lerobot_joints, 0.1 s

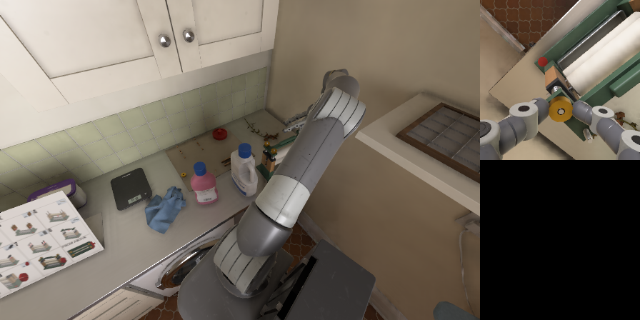R joints 91 52 22 61 -36 85 -127, 208 -679 222, 9 5 -99, 86 49 11, 23, tips 0 -24 176, 30 124 157, 0 23 179, -30 125 157. Torso joints 905. Base. Head -49 49. Camera -9 98 861, 43 -49 -76, -75 -66 0
{"j1.pos": 91.1, "j2.pos": 51.6, "j3.pos": 21.8, "j4.pos": 60.8, "j5.pos": -36.4, "j6.pos": 85.2, "j7.pos": -127.3, "grip.pos": 15, "thumb_x.pos": 0.0, "thumb_y.pos": -23.5, "thumb_z.pos": 176.2, "index_x.pos": 30.3, "index_y.pos": 124.2, "index_z.pos": 157.0, "middle_x.pos": 0.0, "middle_y.pos": 23.2, "middle_z.pos": 178.8, "ring_x.pos": -30.3, "ring_y.pos": 124.5, "ring_z.pos": 157.0, "t1.pos": 904.8, "forward.pos": 0.0, "left.pos": 0.0, "turn_left.pos": 0.0, "pan.pos": -48.7, "tilt.pos": 49.3}

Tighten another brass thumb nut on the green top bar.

{"j1.pos": 90.7, "j2.pos": 50.6, "j3.pos": 20.5, "j4.pos": 62.3, "j5.pos": -34.1, "j6.pos": 83.0, "j7.pos": -118.6, "grip.pos": 6, "thumb_x.pos": 0.0, "thumb_y.pos": -20.5, "thumb_z.pos": 174.2, "index_x.pos": 30.3, "index_y.pos": 123.6, "index_z.pos": 157.4, "middle_x.pos": 0.0, "middle_y.pos": 15.2, "middle_z.pos": 175.8, "ring_x.pos": -30.3, "ring_y.pos": 123.5, "ring_z.pos": 158.0, "t1.pos": 904.8, "forward.pos": 0.0, "left.pos": 0.0, "turn_left.pos": 0.0, "pan.pos": -48.5, "tilt.pos": 49.3}
